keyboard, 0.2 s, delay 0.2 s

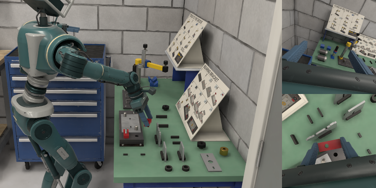R 57 636 1310, 43 90 -4, -23 6 -97, 58. L -404 393 2126, 99 12 11, 12 -8 -99, 110. Base. Camera 750, 1 36 93, 100 -4 0

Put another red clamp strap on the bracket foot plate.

R> a12 w52 k1 q4 x10
